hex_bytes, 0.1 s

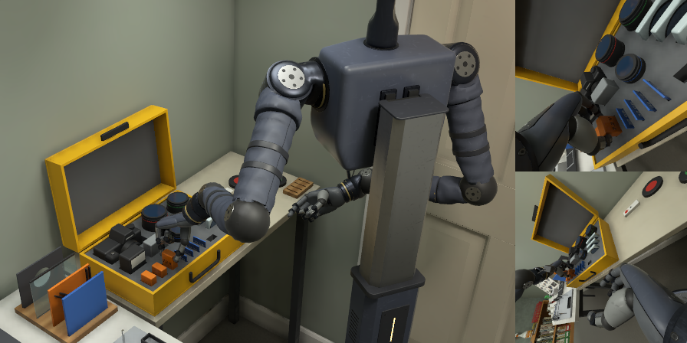R 149 1131 1602, -61 9 -79, -67 47 57, 35, tips 15 12 124, 15 81 125, 7 44 74, -10 41 66, -21 39 59. L -201 1178 1471, -20 92 -33, 82 -3 -57, 20, tips 15 -22 124, 15 -69 125, 6 -45 63, -10 -42 56, -22 -42 51. Base. Camera 1290, 1 53 85, 100 -3 0

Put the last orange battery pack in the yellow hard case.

800800800800800800A1B80080080080080080080080080080080080080080080080E800820800800800F47800800800800800800800800800800800800800800800800800800
